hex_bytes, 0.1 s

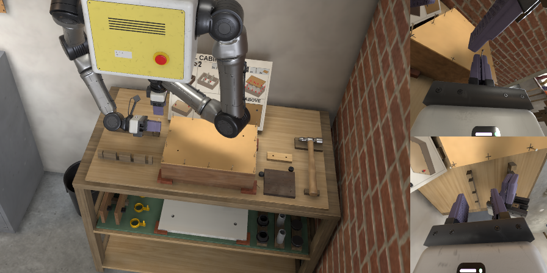R -115 1198 1283, 0 100 0, -11 0 -99, 46. L -119 1240 1217, 99 0 -11, -9 -51 -85, 1. Base. Camera 1416, 4 73 69, 100 -5 0

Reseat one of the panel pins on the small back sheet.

7E6862807800800800A5580A7C47FD8018008B7FFF800800800
